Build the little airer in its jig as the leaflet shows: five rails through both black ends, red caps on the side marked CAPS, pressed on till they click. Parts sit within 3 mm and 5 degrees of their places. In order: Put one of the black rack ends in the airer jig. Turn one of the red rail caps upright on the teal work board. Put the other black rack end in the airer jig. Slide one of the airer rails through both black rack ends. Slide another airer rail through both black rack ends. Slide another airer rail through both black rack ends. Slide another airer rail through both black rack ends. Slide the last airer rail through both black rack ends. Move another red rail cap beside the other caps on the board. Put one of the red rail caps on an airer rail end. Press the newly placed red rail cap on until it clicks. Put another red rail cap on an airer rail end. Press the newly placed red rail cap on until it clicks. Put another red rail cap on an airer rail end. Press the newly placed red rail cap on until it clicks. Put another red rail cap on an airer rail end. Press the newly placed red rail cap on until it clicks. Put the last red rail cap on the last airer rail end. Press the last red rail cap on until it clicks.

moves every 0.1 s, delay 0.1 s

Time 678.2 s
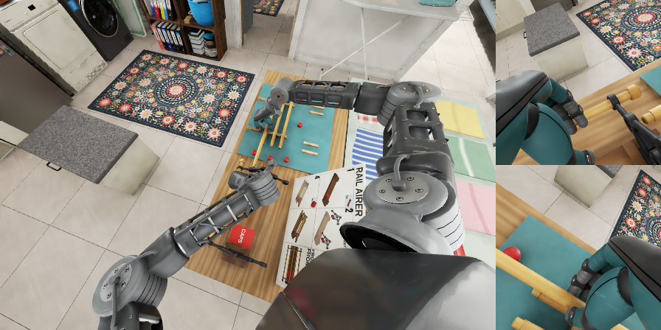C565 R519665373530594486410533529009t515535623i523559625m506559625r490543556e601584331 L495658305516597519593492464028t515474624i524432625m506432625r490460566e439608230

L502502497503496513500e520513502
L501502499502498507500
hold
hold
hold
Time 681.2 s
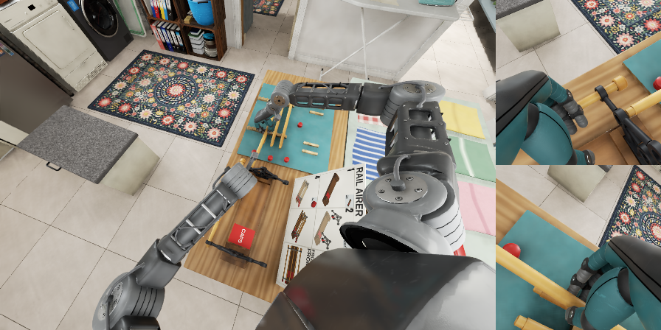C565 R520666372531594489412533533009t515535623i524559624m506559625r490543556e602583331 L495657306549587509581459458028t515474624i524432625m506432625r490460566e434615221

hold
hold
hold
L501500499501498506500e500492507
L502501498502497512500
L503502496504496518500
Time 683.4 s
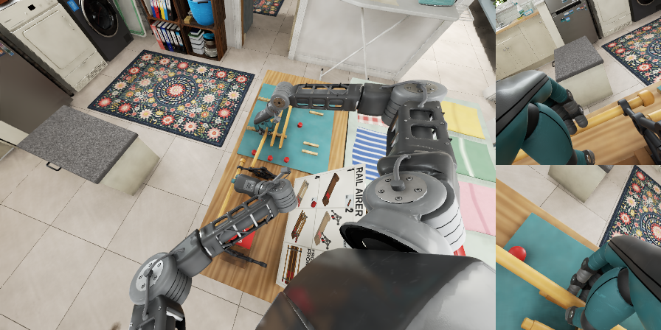C565 R519665369531594489412533534009t515535623i524559624m506559625r490543556e602583331 L495659303494597524594513469028t515474624i524432625m506432625r490460566e449616230

R498499495
R498500496
R499500496
hold
R500500499
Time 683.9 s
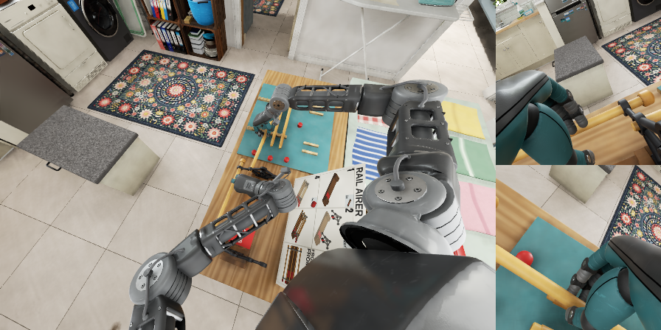C565 R518665367531594489412533534009t515535623i524559624m506559625r490543556e603583331 L495659303494597524594513469028t515474624i524432625m506432625r490460566e449616230

hold
hold
R496500491501500500500 L500500502495500501500e507504500
R492499481 L500501504490500501500e514506501
R490498472 L501502505488500501500e516502505
R488498467501499500500 L501503506488500501500
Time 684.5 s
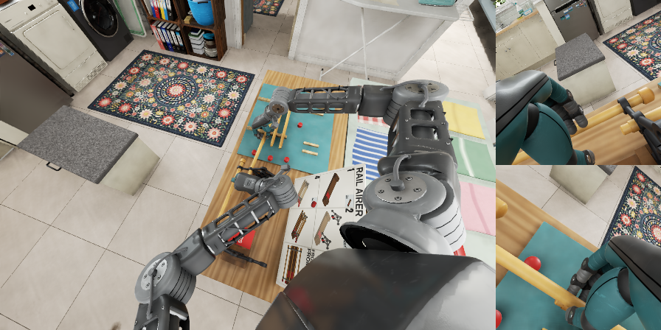C565 R516665362531595489412533534009t515535623i524559624m506559625r490543556e603582330 L495659304493598516594512468028t515474624i524432625m506432625r490460566e452617230

R487499465 L500504504491500501500
R487499465501499499500 L500506502
R486499465 L500506500499500500500
R487499467 L500506500
R489499474 L500506500
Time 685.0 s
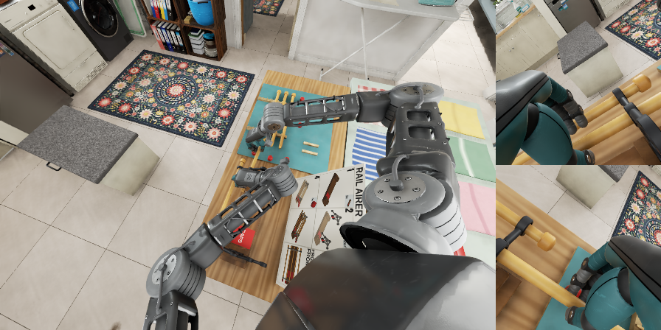C565 R509665344532594492412533533009t515535623i524559624m506559625r490543556e602585331 L495662305492600503594509467028t515474624i524432625m506432625r490460566e457617232

R492499481 L501505500
R496499490 L500503500
hold
hold
R499500500501500500500
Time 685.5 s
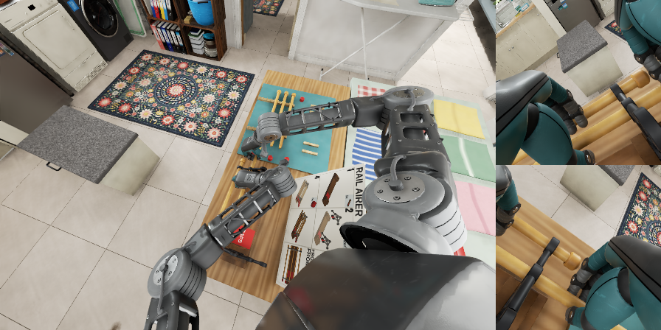C565 R506664335532594492412533533009t515535623i524559624m506559625r490543556e600587331 L495664305492600503594509467028t515474624i524432625m506432625r490460566e457618232

hold
hold
L501501500t500496500i500504500m500505500
hold
Li500504500m500505500
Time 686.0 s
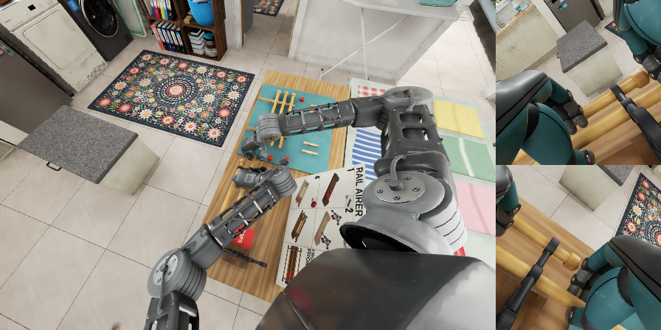C565 R506664335532594492412533533009t515535623i524559624m506559625r490543556e600588331 L495664305492600503594509467026t515474624i524433625m506433625r490460566e457618232

Lt500497500i500504500m500505500
Lt500497500i500504500m500505500
Li500504500m500505500
Lt500497500i500504500m500505500
Lt499501500i500504500m500500499
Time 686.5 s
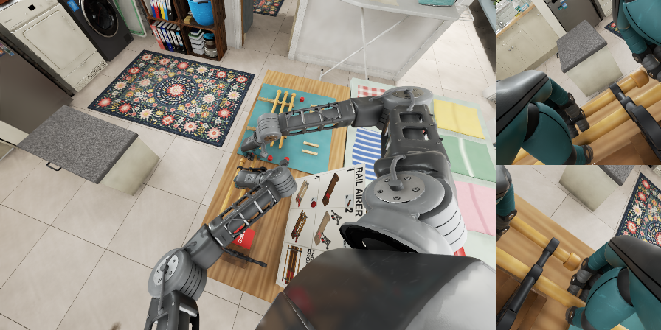C565 R506664335532594492412533533009t515535623i524559624m506559625r490543556e600588331 L495664305492600503594509467014t516469624i524440625m506441626r490460566e457618232

Li500505500m500499499
Lt500492498i499503499m500505498r500500499
R501500500t502518493i498491497m499490495 Lt502482495i498507497m500510497r500500497
Rt501506498i499497499m500497498 Lt503475491i498510495m499513495
Rt500499500i500501500m500501500 Lt502477491i498511495r500500497
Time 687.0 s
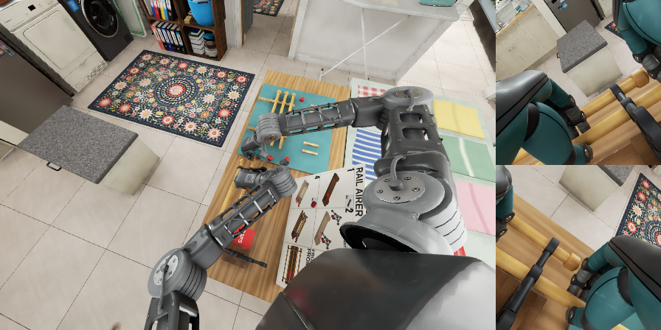C565 R506664335532594492412533533009t515535623i524559624m506559625r490543556e600587331 L495664305492600504594509467011t515468624i523442625m506442625r490460565e457618232

Rt500497500i500503500m500503500 Lm499513494r500500497
Rt500495500i500504500m500504500 Li498511496
Rt500492501i500508500m500507500r500498504 Lr500500497
Rr500499505
Ri500503501r500499505 Lt502478492r500499497
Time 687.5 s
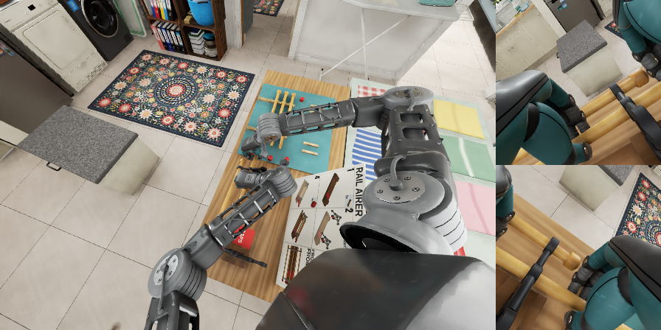C565 R506664335532594492412533534021t515529623i524565625m506565625r490543557e600587331 L495664305492600503594509467009t515467624i523442625m506443625r490459560e457618232

R499498500r500499505
R496490501r500499505
R494482506 L499500498r500499499
R500481523500500502500 L495500488
R508486540500500503500 L491500477e477497494
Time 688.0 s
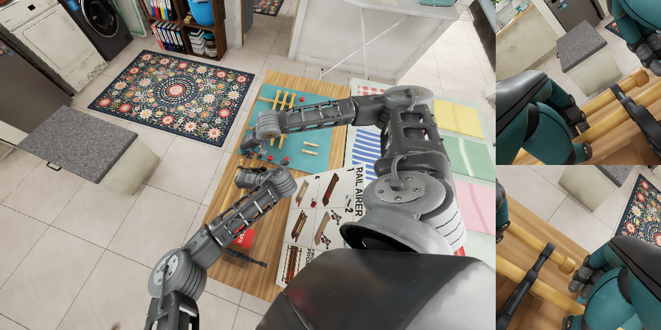C565 R504660336532595492412532534028t515525624i524568626m506569625r490541565e599587331 L495664305492600503594509467009t515467624i524442625m506443625r490458557e457618232

R514491552501500504500 L489500467e464480500
R516494559501500505500r500499500 L485500462e460471501
R518496562501500505500 L483500459e463472498
R519497561501500504500 L484501459499500500500e468477494
R519498560501500504500 L485501459e472481492
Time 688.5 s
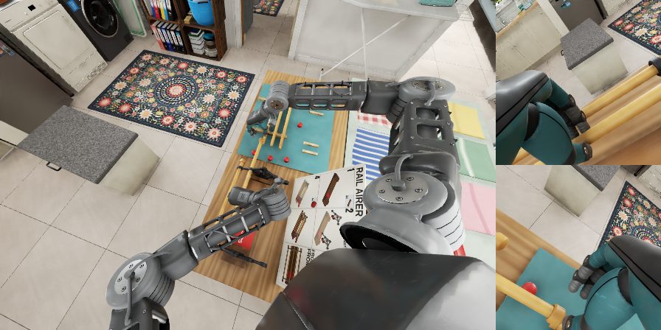C565 R511655364524597493409525534028t515525624i524568626m506569625r490540566e604580330 L489664287492600504594509467009t515467624i524443625m506443625r490458556e439609230

R518497560501500505500 L485500460e475483491
R517496561501500505500 L486500466e480486491
R517497560501499504500 L489500474i498510496m499514493r500499499e485490492
R518504559501500504500 L494499486
R518511555501500503500
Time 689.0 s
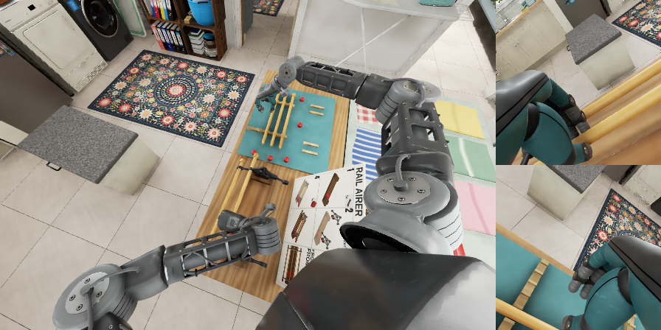C565 R521654397516599494407517533028t515525624i524568626m506569625r490540566e598585333 L481665268492600504594509466009t515467624i523443625m507443625r490457556e427601225

R514515540
R509516523
R505511510
hold
hold
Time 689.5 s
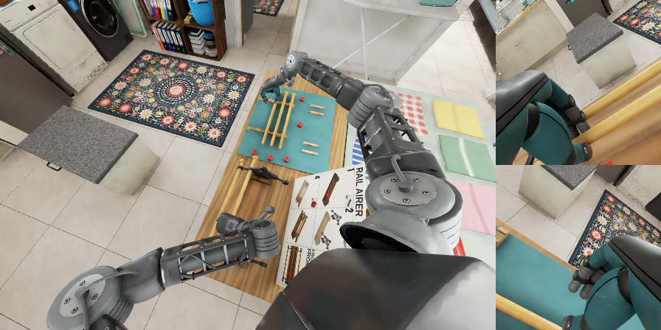C565 R527660416513599494407514533028t515525624i524568626m506569625r490540566e586593336 L481664267492600503594509467009t515467624i523443625m507443625r490457556e426600225

R500500500501500500500
hold
R500500500
hold
L500499499
L500498497e499496501
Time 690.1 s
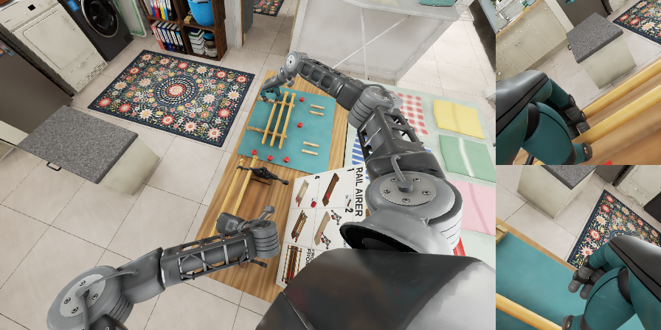C565 R527660416513599495407514533028t515525624i524568626m506569625r490540566e586593336 L481664267492600503594509467009t515467624i523443625m507443625r490457556e426600225

L498499494i499509497m498515492e497494501
L497500492e496496499
L497500492e496499497
L498500495e498499498
L499500497e499498500
